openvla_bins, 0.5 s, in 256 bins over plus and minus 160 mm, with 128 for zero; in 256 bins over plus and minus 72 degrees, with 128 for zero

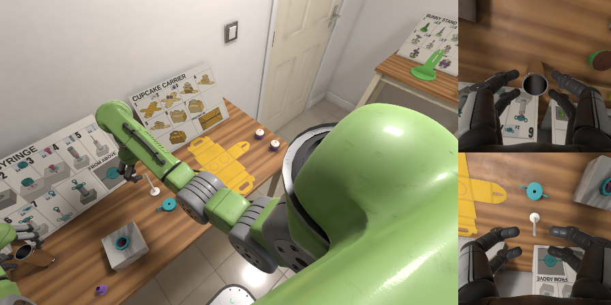R -294 62 757, -1 62 79, -62 62 -49, 42, tips 18 -29 131, 18 29 130, -18 29 131, -18 -29 131. L -612 295 646, 0 62 79, -61 62 -49, 51, tips 19 34 146, 18 -33 146, -18 -33 146, -18 33 146. Base. Camera 820, 0 -62 -79

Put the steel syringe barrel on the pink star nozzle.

128 128 128 128 128 128 85 128 128 128 128 128 128 128 128 128 128 128 128 128 136 139 128 128 128 93 128 128 129 128 126 129 128 127 129 128 130 129 128 128 128
